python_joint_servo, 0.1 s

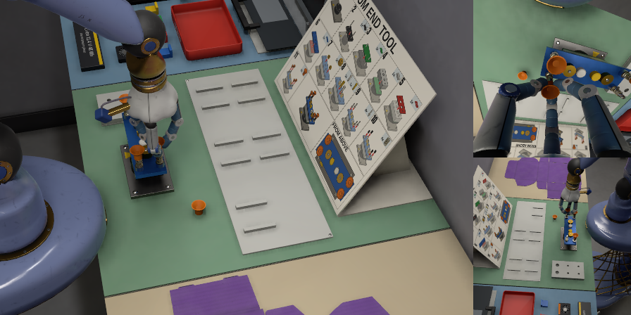R joints -15 -3 -6 136 4 44 -65, 346 60 130, 4 6 -100, 32 94 7, 9, tips 0 -16 146, 9 5 146, -9 5 146. Torso joints 539. Base. Camera 162 -987 1092, 22 69 -69, 95 -31 0
arm.servo_j([-0.270, -0.049, -0.108, 2.380, 0.069, 0.762, -1.130])
arm.gripper.move(0.009)
arm.move_thumb(0.000, -0.016, 0.146)
arm.move_index(0.009, 0.005, 0.146)
arm.move_middle(-0.009, 0.005, 0.146)
torso.move(0.539)
base.move(0.000, 0.000, 0.000)

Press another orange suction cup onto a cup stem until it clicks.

arm.servo_j([-0.269, -0.038, -0.110, 2.386, 0.072, 0.745, -1.135])
arm.gripper.move(0.000)
arm.move_thumb(0.000, -0.007, 0.142)
arm.move_index(0.002, -0.001, 0.141)
arm.move_middle(-0.001, -0.002, 0.141)
